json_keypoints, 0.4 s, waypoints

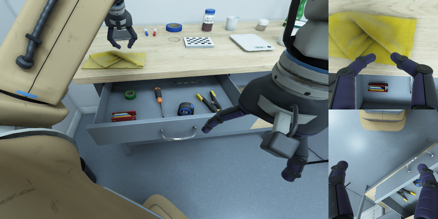R 284 12 258, 0 0 -100, 0 100 0, 126, tips 0 -74 146, 0 74 147. L 460 552 248, 22 30 -93, 75 -66 -3, 26, tips 0 22 146, 0 -21 146. Camera 98 51 495, 53 42 -74, 62 -79 0
{"right": {"points": [283.9, 12.2, 377.7, 283.6, -61.2, 257.8, 283.5, 84.9, 257.5], "thumb": [0.0, -74.4, 146.1], "index": [0.0, 73.6, 146.7]}, "left": {"points": [432.9, 515.4, 358.6, 477.1, 536.7, 246.7, 442.4, 567.2, 248.3], "thumb": [0.0, 21.5, 145.8], "index": [0.0, -21.2, 146.4]}}

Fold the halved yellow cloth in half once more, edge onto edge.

{"right": {"points": [283.8, 11.9, 377.7, 283.6, -61.3, 257.8, 283.5, 84.8, 257.6]}, "left": {"points": [383.1, 566.5, 390.4, 439.0, 591.0, 284.5, 400.9, 617.1, 280.6], "thumb": [0.0, 21.4, 145.8], "index": [0.0, -21.4, 146.1]}}
